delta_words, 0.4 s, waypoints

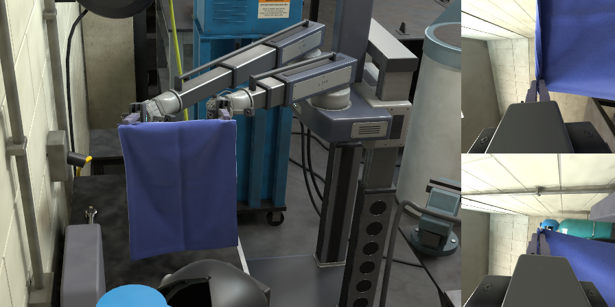R -230 729 1403, -11 -32 -94, 5 94 -33, 4. L 16 729 1443, 10 -32 -94, -4 94 -33, 4. Camera 1137, 2 50 87, 100 -4 0

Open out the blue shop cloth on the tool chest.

R left 3 down 11 away 11 tipaway 3 ccw 4 tipleft 2 close 4 L left 2 down 10 away 11 tipaway 3 ccw 2 tipright 1 close 4
